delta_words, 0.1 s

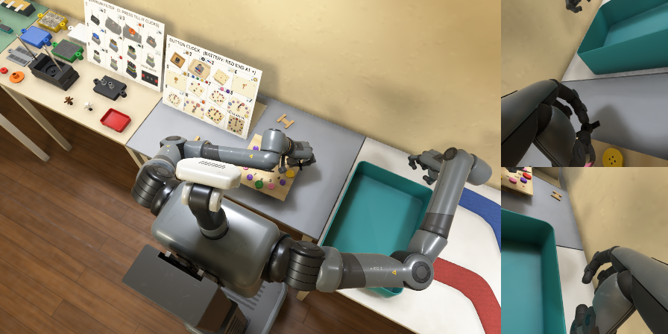R 544 1136 535, 0 100 -1, -42 1 91, 18, tips 17 22 108, 26 70 109, 6 44 75, -13 40 66. L 142 1184 600, 0 100 0, -96 0 -28, 3, tips 17 -31 107, 25 -58 109, 6 -45 66, -13 -42 59. Base. Camera 1283, -3 89 45, 100 4 0

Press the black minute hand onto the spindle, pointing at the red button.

R right 0 tipaway 0 open 1t500500500i500500500m500500500r500500499 L left 65 away 18 cw 16 close 3t501494498i500506497m500500498r500499498 B500500500
